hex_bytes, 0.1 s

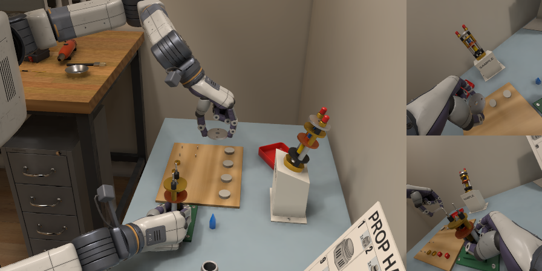R -57 611 744, 15 36 92, 99 -12 -12, 7, tips 22 31 124, 17 63 125, 6 43 72, -10 40 64, -21 39 58. L 37 515 916, 2 100 0, -99 2 11, 28, tips 15 -17 124, 15 -77 125, 6 -45 63, -10 -43 56, -22 -42 51. Base. Camera 1475, 0 50 87, 100 -1 0

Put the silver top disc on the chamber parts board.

800800800800800800E9D80080080080080080080080080080080080080080080074F7B78C2800800800DC7800800800800800800800800800800800800800800800800800800
